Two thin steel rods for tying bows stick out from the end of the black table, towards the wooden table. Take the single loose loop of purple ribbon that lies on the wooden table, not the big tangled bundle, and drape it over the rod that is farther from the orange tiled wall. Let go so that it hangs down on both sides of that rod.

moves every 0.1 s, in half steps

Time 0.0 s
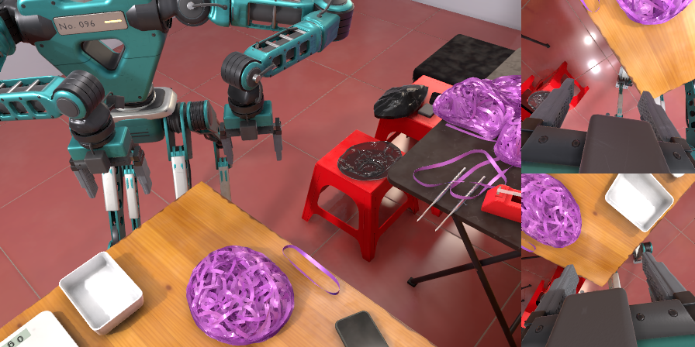C544 R418660408500600500400500501094e350618434 L479679443500600500400500501094e527630498

L500500500500500500495
L503504495498496500500
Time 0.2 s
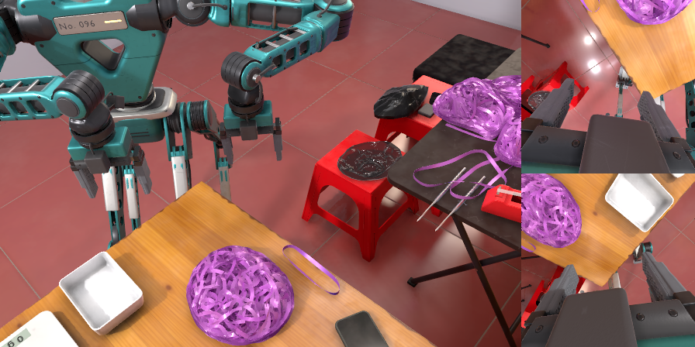C544 R418660408500600500400500501094e350618434 L479679443500600500400500501092e527630498

L511508486494492501484
L520518473490486500500
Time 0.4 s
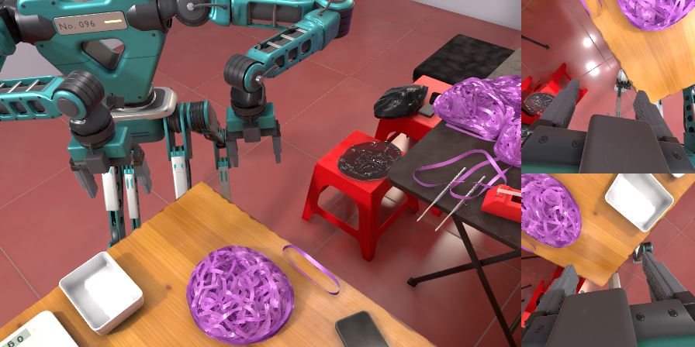C544 R418660408500600500400500501094e350618434 L480680441500600498400500498081e527629499

L526530460486480499486
L530540453482476498500
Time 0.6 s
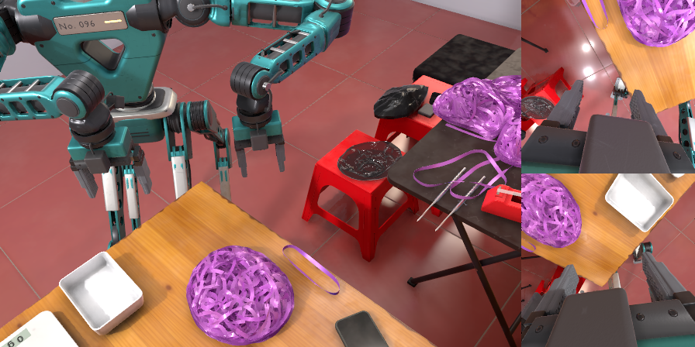C544 R418660408500600500400500501094e350618434 L483683437501600493400500490070e528629500

L534544452480472496485
L535546450480472496500
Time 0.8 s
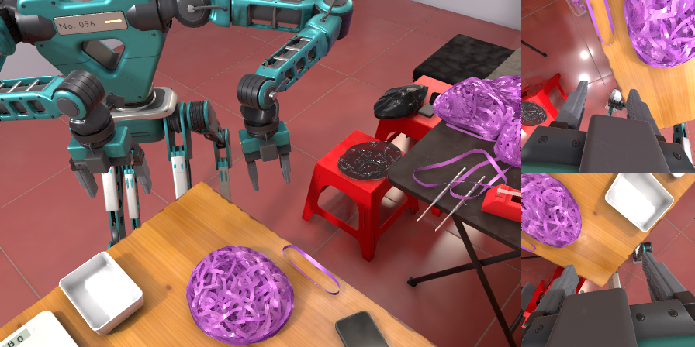C544 R418660408500600500400500501094e350618434 L488689430504599484403500477055e527630500

L535548450481472494485
L537552450481472494500
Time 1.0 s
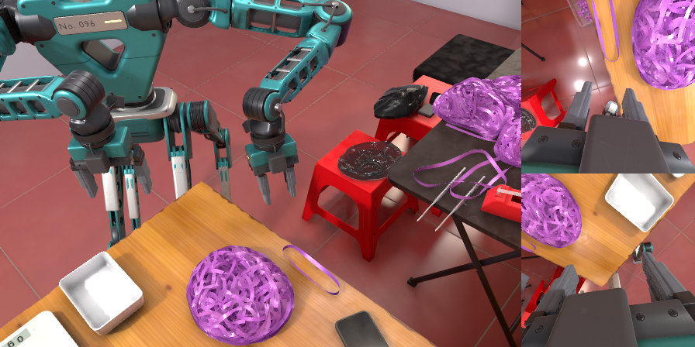C544 R418660408500600500400500501094e350618434 L492695425508597478406500467043e527634499

L537554450481472494485
L537554450483472493500
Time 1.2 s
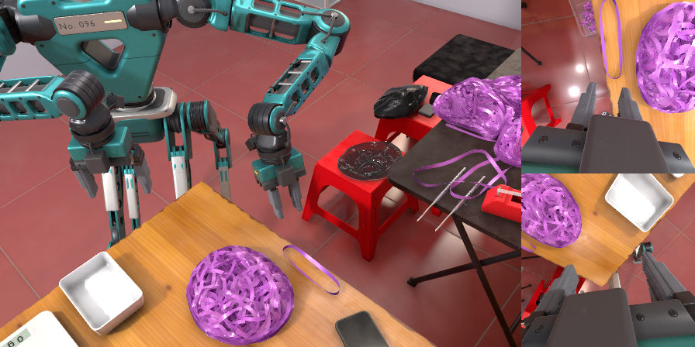C544 R418660408500600500400500501094e350617434 L496701419513595473410500457031e525640499

L537554450484472491492
L536554452484474489500
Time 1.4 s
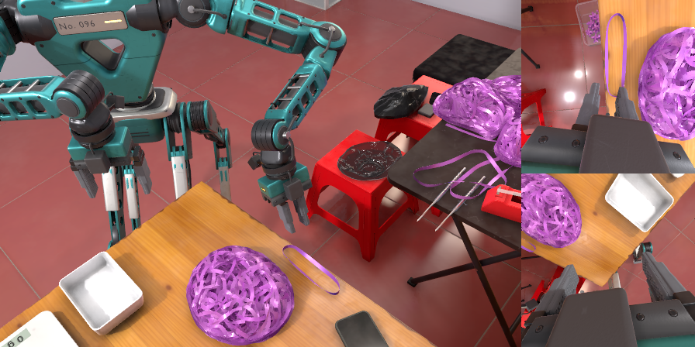C544 R418660408500600500400500501094e350618434 L500707414520593469415500448026e523646497

L535552456484476489500
L528542465486480491500
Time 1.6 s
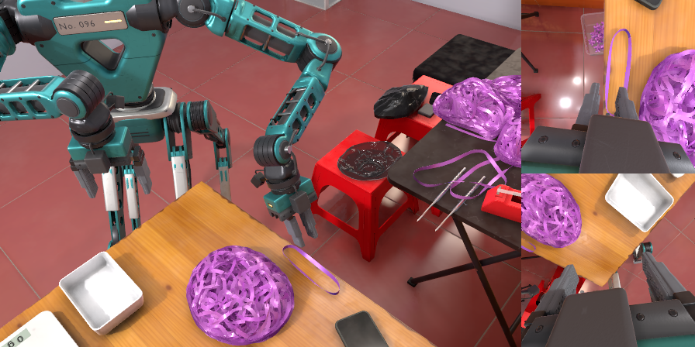C544 R418660408500600500400500501094e350617434 L504713409526590466420500440026e520652495

L519530475489484494500
L511518484495490497500
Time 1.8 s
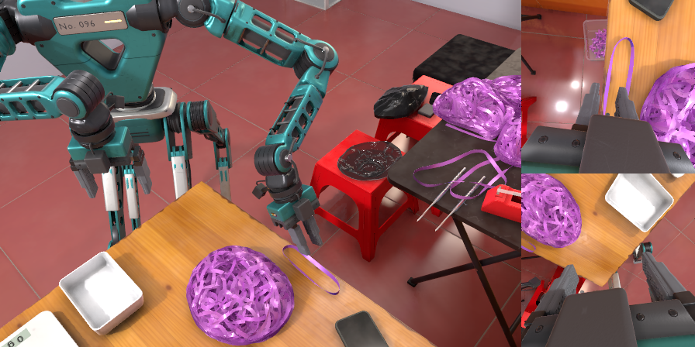C544 R418660408500600500400500501094e350617434 L506716407530589464423500436026e518656494

hold
hold
hold
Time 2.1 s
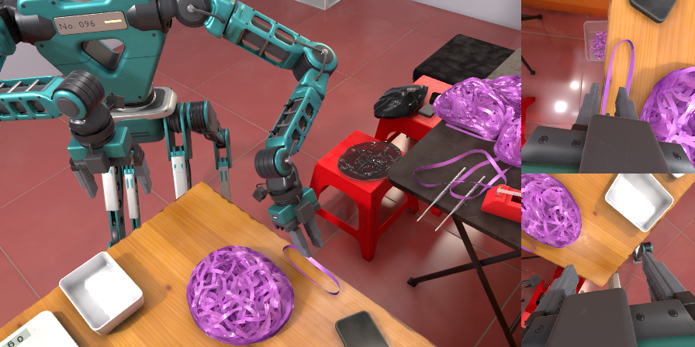C544 R418660408500600500400500501094e350617434 L506716406530588464424500435026e517657494

hold
L502512498
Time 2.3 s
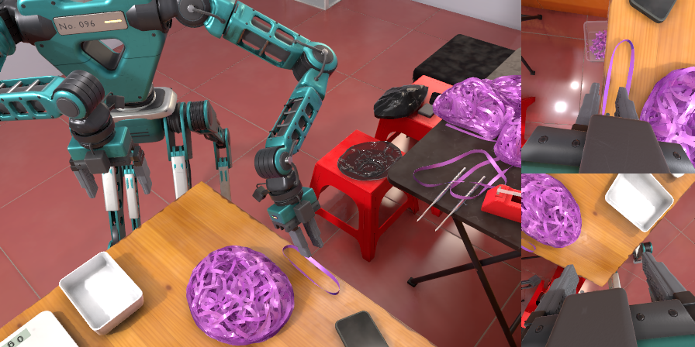C544 R418660408500600500400500501094e350618434 L506716406530588464424500436026e517657494

L505522495
L506528493
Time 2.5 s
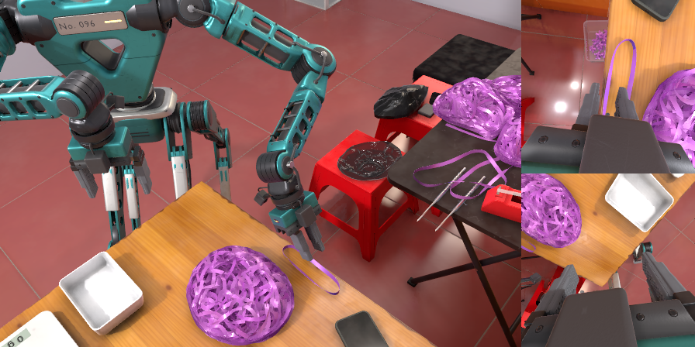C544 R418660408500600500400500501094e350618434 L507719406530588464424500436026e516658494

L506528493
L504528493
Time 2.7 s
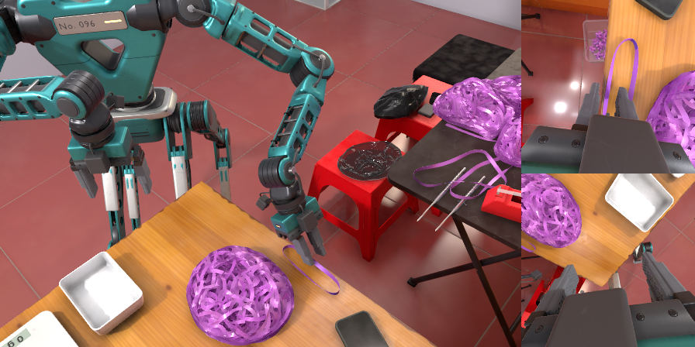C544 R418660408500600500400500501094e350618434 L507723405530589464424500436026e515659493

L503524495
L503514496
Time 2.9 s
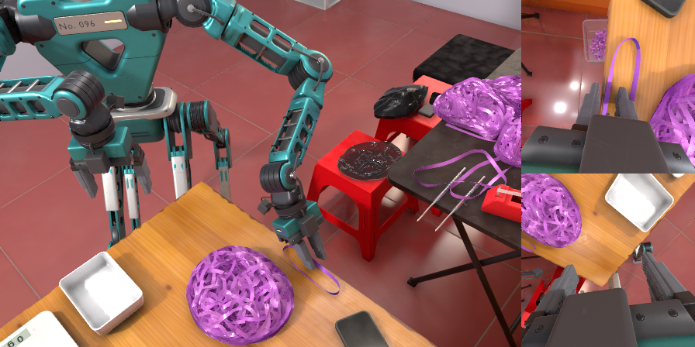C544 R418660408500600500400500501094e350618434 L508725404530588464424500435026e514661493

hold
hold
L500502500500500500475
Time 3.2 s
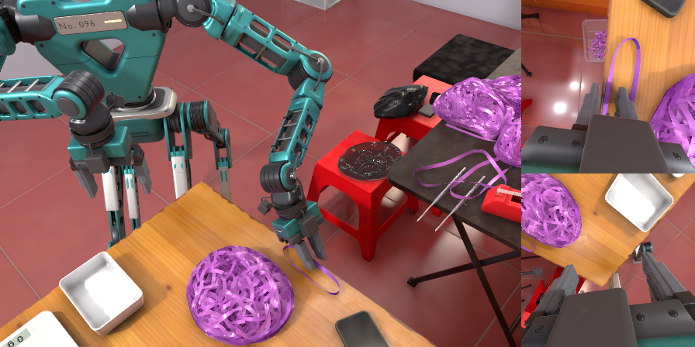C544 R418660408500600500400500501094e350617434 L508725404530588464424500436026e514661492

hold
hold
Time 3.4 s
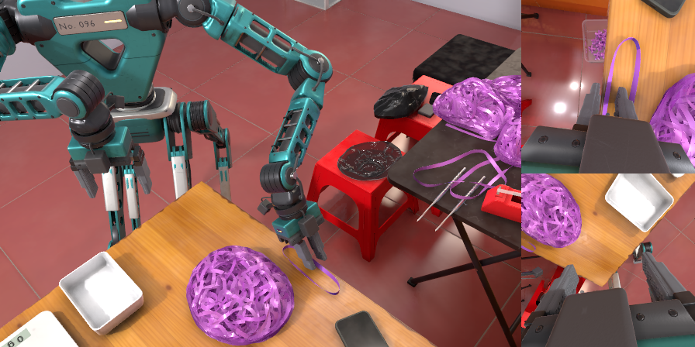C544 R418660408500600500400500501094e350618434 L508725404530588464423499436020e514661493

hold
hold
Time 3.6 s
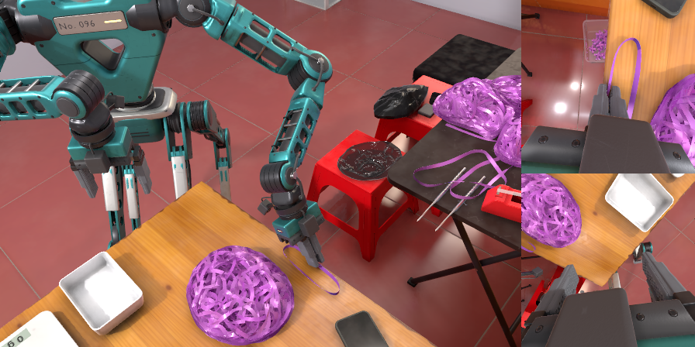C544 R418660408500600500400500501094e350618434 L508725405530588464424500435002e514661493

hold
hold
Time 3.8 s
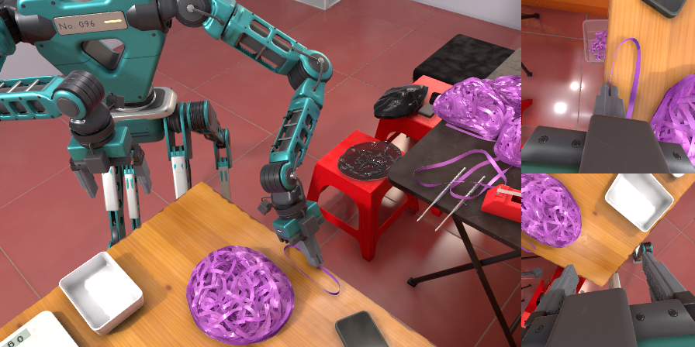C544 R418660408500600500400500501094e350618434 L508725404530588464424500436002e514661493

hold
L500488500
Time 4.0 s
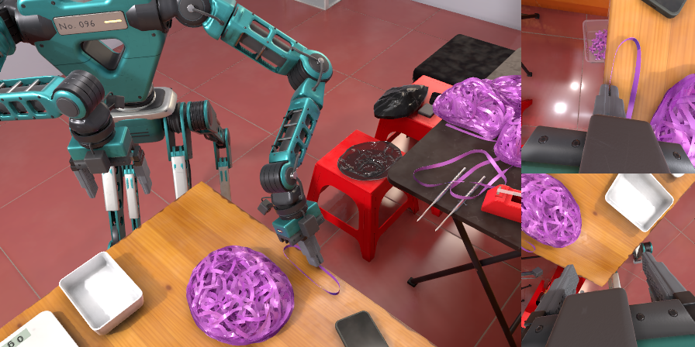C544 R418660408500600500400500501094e350618434 L508725404530588464424500436002e514661493

L500468500
L502446498
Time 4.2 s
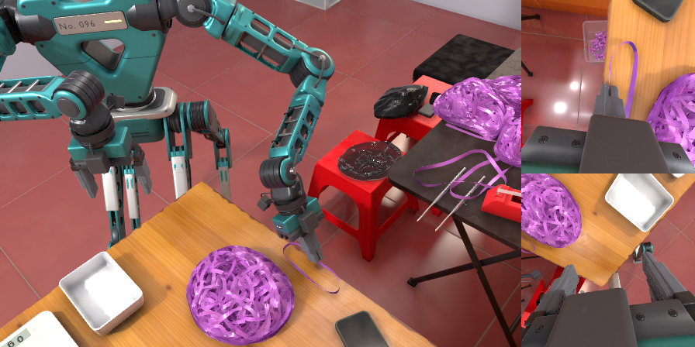C544 R418660408500600500400500501094e350618434 L508722404530588464424500436002e515659493

L506430501
L513416505
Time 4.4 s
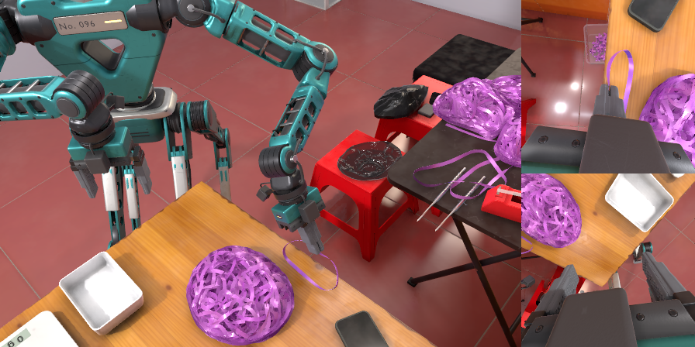C544 R418660408500600500400500501094e350618434 L509714405530588464424500436002e517656493

L525410509
L552430517500498500500
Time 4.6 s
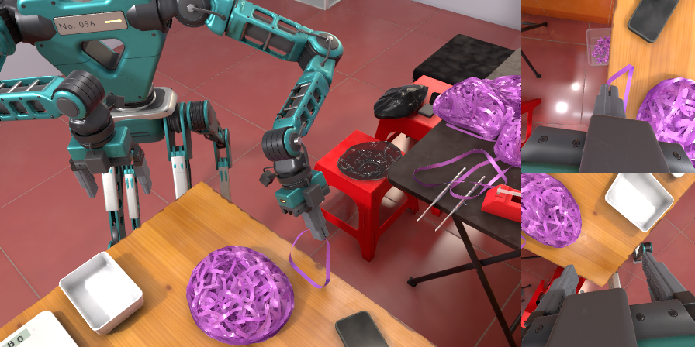C544 R418660408500600500400500501094e350618434 L511704406530588464423500436002e520650494

L578460526500496500500e536422534
L592496531500496500500
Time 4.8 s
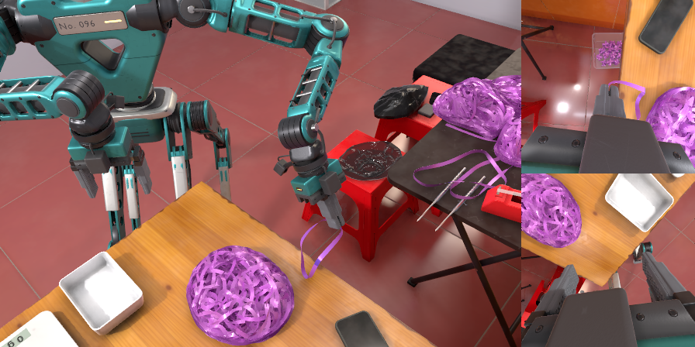C544 R418660408500600500400500501094e350617434 L522699409531588464425500434002e524642498

L596522532500494500500
L594538531
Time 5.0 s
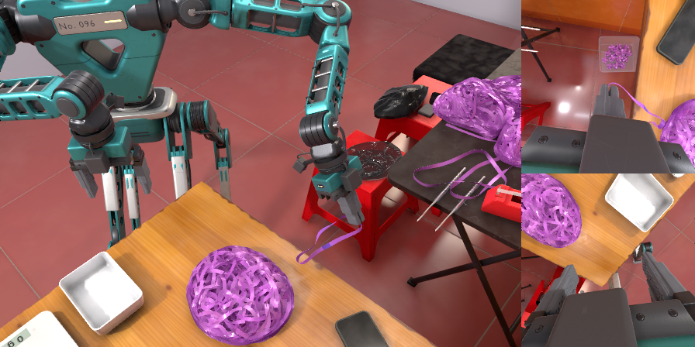C544 R418660408500600500400500501094e350617434 L533702413531588465426500433002e527635501

L594542531500496500500
L591542533500496500500
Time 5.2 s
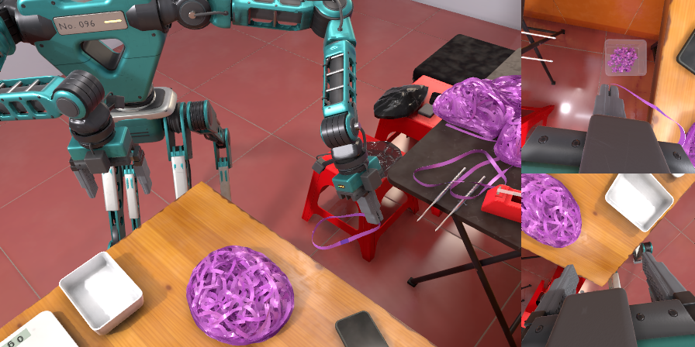C544 R418660408500600500400500501094e350617434 L543707416532588466427500432002e528631503

L588540530500496500500
L576534526500496498500
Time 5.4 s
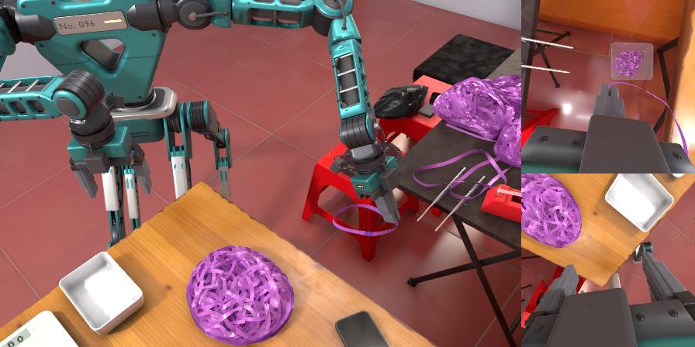C544 R418660408500600500400500501094e350617434 L553711419532588466428500431002e528630504

L561530522500496498500
L545522517
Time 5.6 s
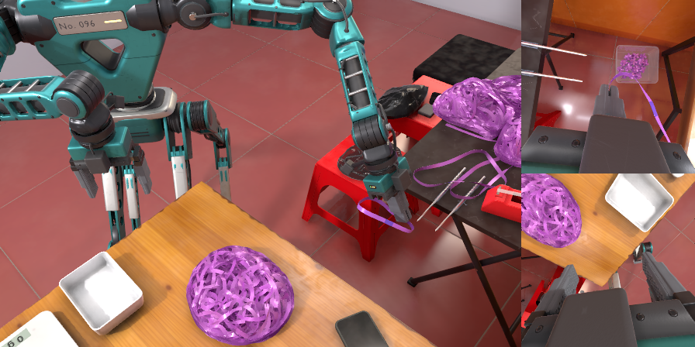C544 R418660408500600500400500501094e350617434 L559714422533588466429500430002e528631504

L530516512500498500500
L515508505
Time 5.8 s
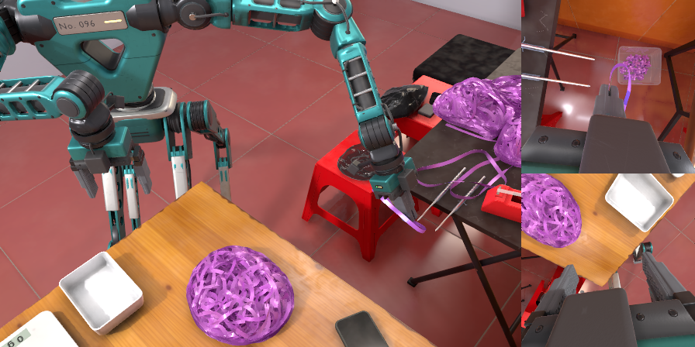C544 R418660408500600500400500501094e350617434 L562716423533588467429500429002e527632504

hold
hold
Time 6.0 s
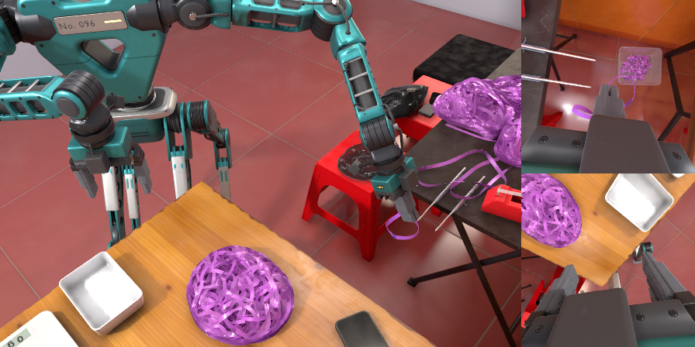C544 R418660408500600500400500501094e350617434 L562716423533588467429500429002e527633504

L500500500
hold
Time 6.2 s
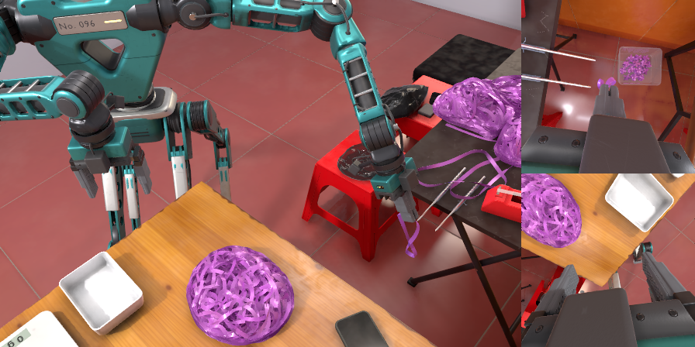C544 R418660408500600500400500501094e350617434 L562716423533588467429500429002e527633504

hold
hold
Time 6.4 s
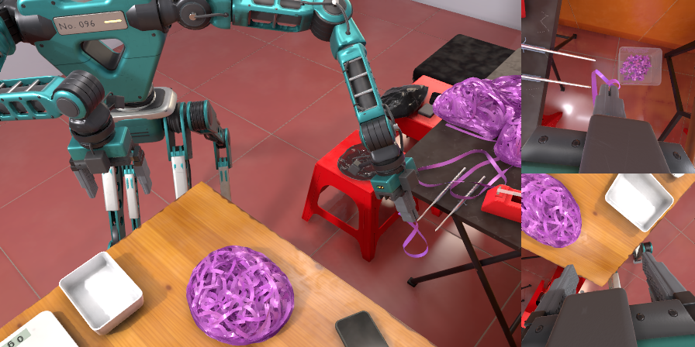C544 R418660408500600500400500501094e350617434 L562716423533588467429500429002e527633504

hold
hold
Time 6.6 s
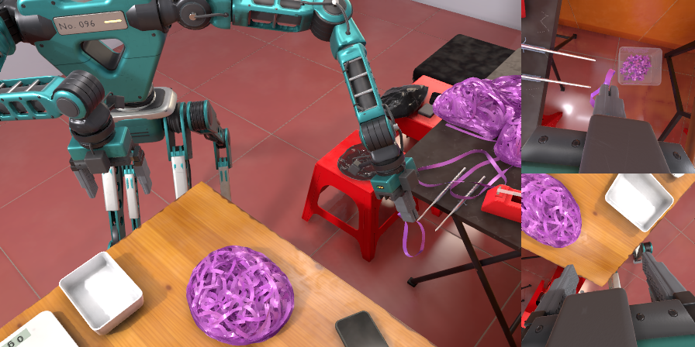C544 R418660408500600500400500501094e350617434 L562716423533588467429500429002e527633504

hold
hold
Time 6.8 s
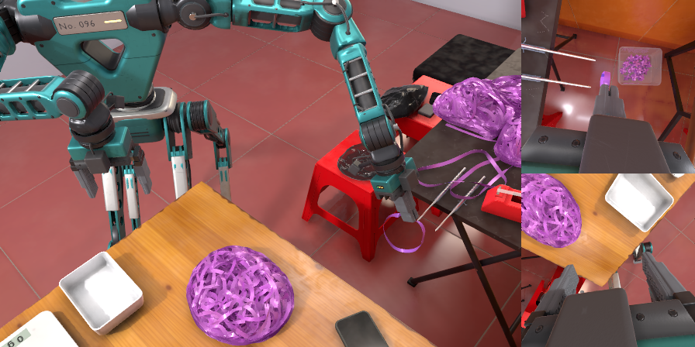C544 R418660408500600500400500501094e350617434 L562716423533588467429500429002e527633504

hold
hold
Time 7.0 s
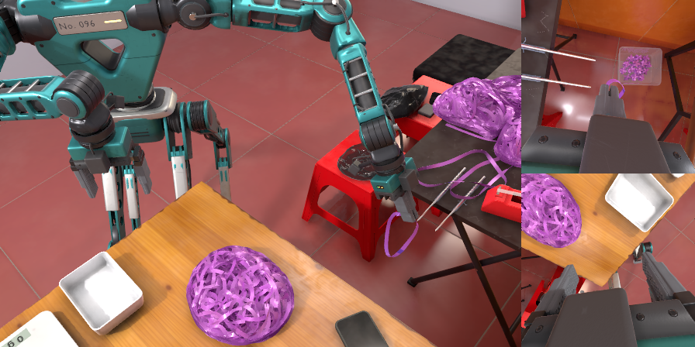C544 R418660408500600500400500501094e350617434 L562716423533588467429500429002e527633504

hold
L508500510
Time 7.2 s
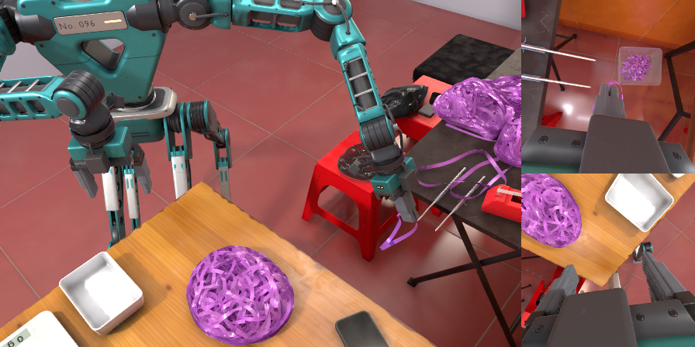C544 R418660408500600500400500501094e350617434 L562716423533588467429500429002e527633504

L516502520
L525504527
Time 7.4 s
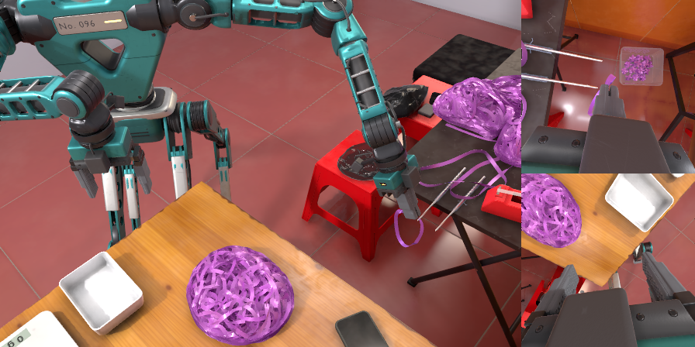C544 R418660408500600500400500501094e350617434 L565716426533588467429500429002e528631504

L530504533
L532506535
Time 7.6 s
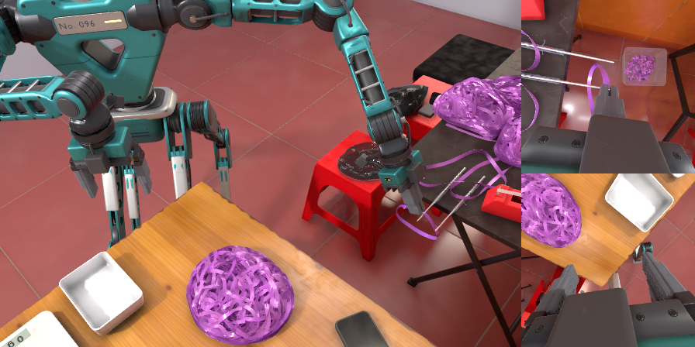C544 R418660408500600500400500501094e350617434 L568717429533588467429500429002e528627505

L532508535
L531514531
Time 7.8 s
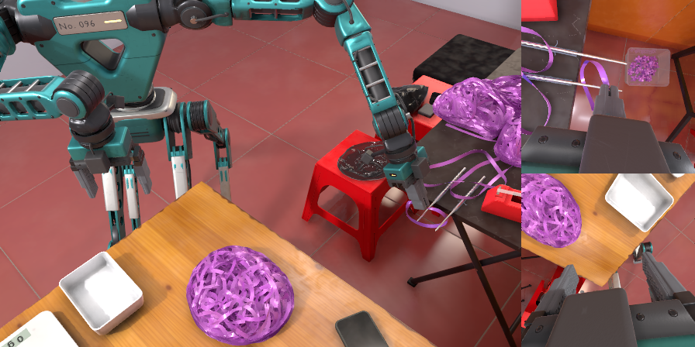C544 R418660408500600500400500501094e350617434 L572718433533588467429500429002e528625504

L529518526
L520518520
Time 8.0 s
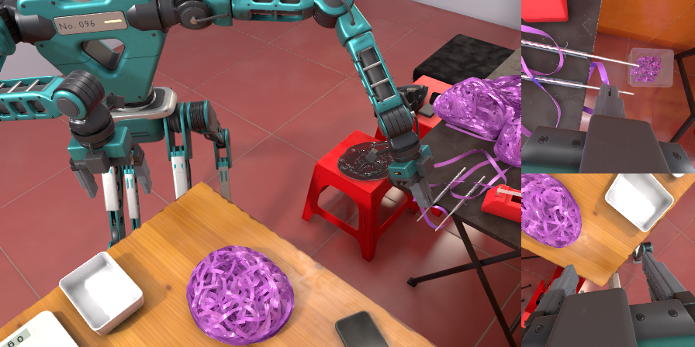C544 R418660408500600500400500501094e350617434 L575720436533588467429500429002e528626505

L514516513
L507510507
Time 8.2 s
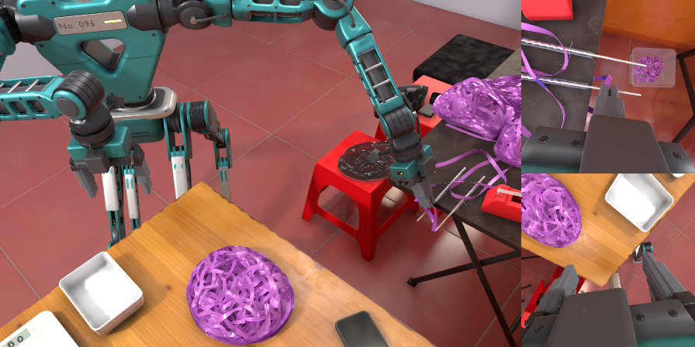C544 R418660408500600500400500501094e350617434 L576721437533588467429500429002e528627505

L504502503
hold
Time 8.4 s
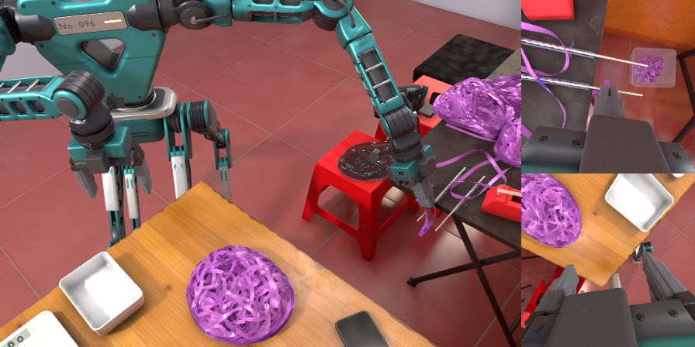C544 R418660408500600500400500501094e350617434 L576722437533588467429500429002e528628505

hold
hold
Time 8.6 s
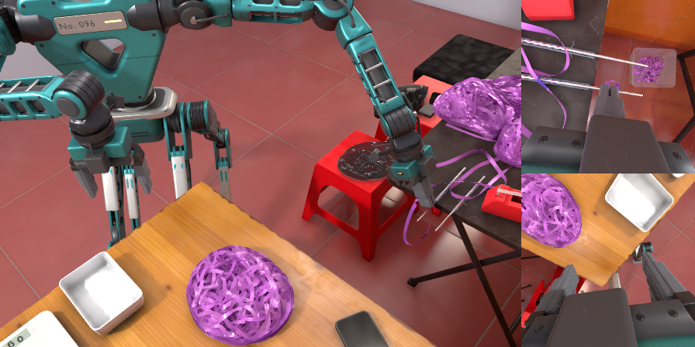C544 R418660408500600500400500501094e350617434 L576722437533588467429500429002e528628505

hold
hold
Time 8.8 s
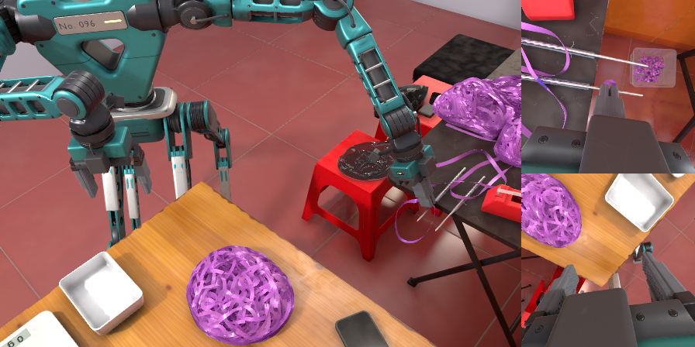C544 R418660408500600500400500501094e350617434 L576722437533588467429500429002e528628505

hold
hold
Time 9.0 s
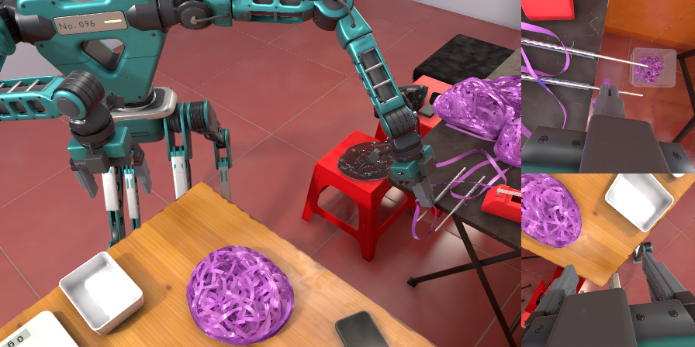C544 R418660408500600500400500501094e350617434 L576722437533588467429500429002e528628505

hold
hold
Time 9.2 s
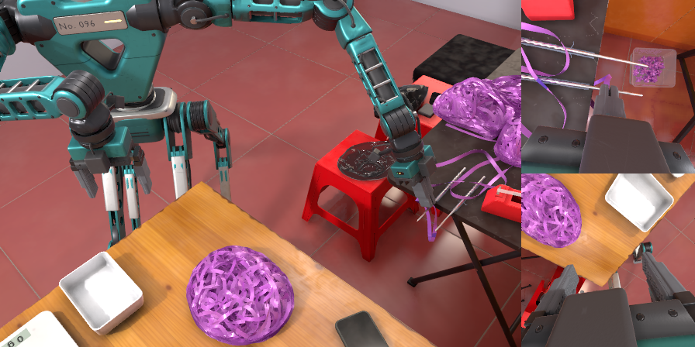C544 R418660408500600500400500501094e350617434 L576722437533588467429500429002e528628505

hold
hold
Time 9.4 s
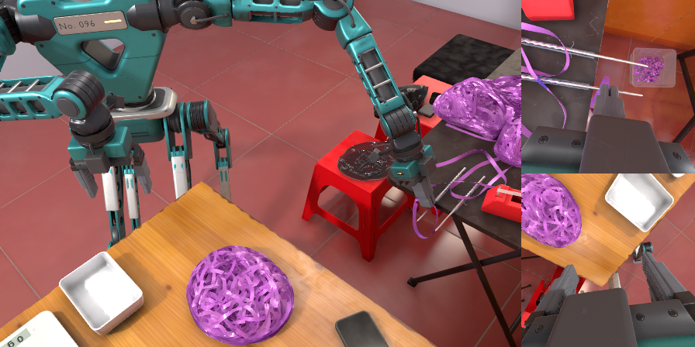C544 R418660408500600500400500501094e350617434 L576722437533588467429500429002e528628505

hold
hold
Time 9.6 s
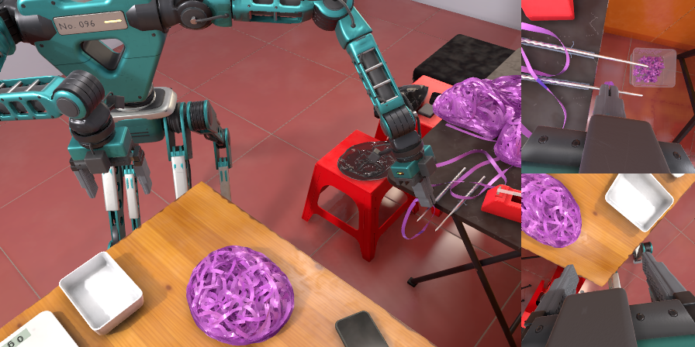C544 R418660408500600500400500501094e350617434 L576722437533588467429500429002e528628505

hold
hold
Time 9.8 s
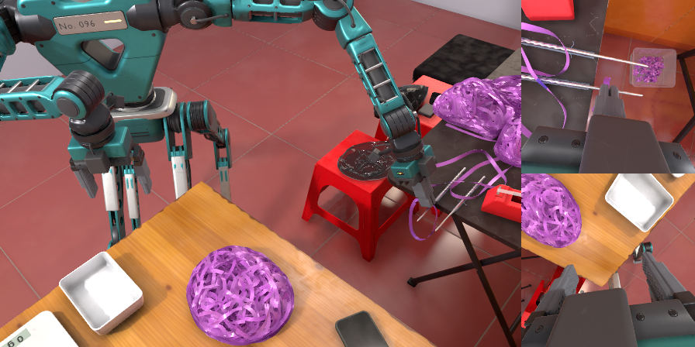C544 R418660408500600500400500501094e350617434 L576722437533588467429500429002e528628505

hold
hold
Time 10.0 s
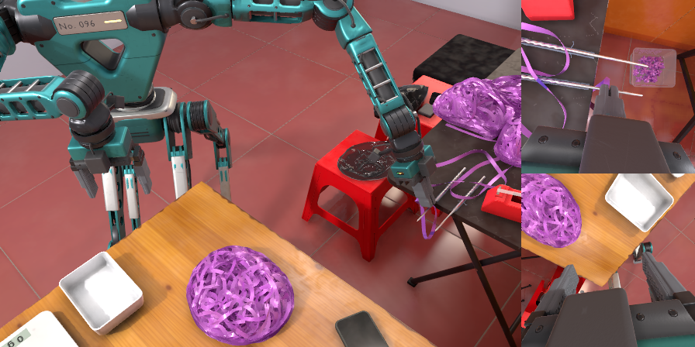C544 R418660408500600500400500501094e350617434 L576722437533588467429500429002e528628505

hold
hold
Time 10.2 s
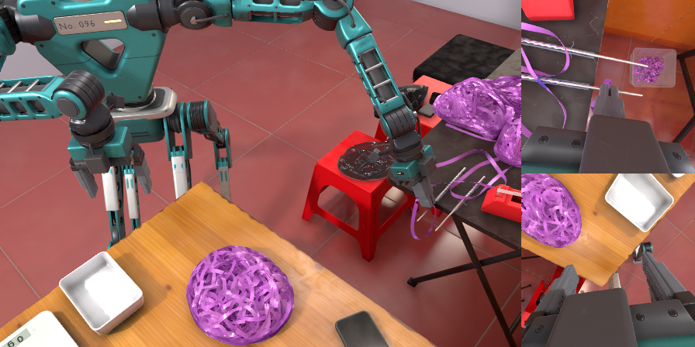C544 R418660408500600500400500501094e350617434 L576722437533588467429500429002e528628505

hold
hold
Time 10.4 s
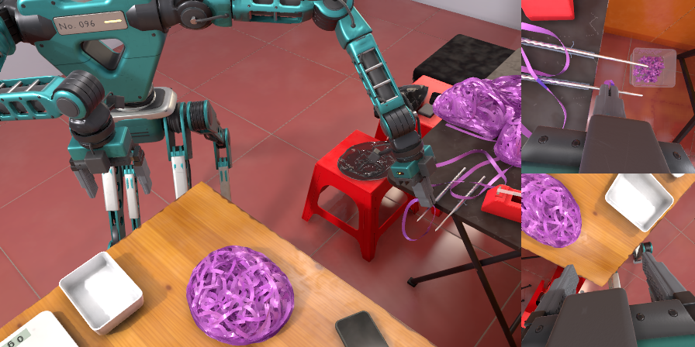C544 R418660408500600500400500501094e350617434 L576722437533588467429500429002e528628505

hold
hold
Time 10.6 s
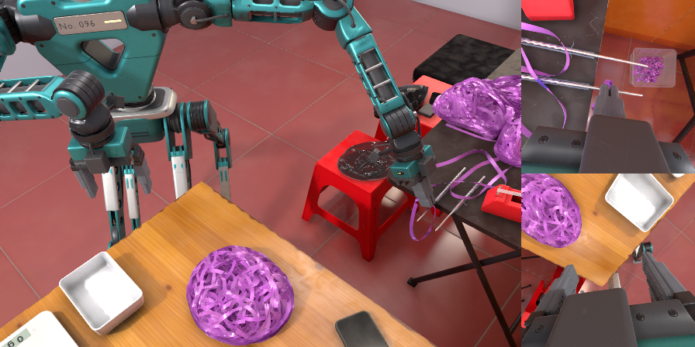C544 R418660408500600500400500501094e350617434 L576722437533588467429500429002e528628505

hold
hold
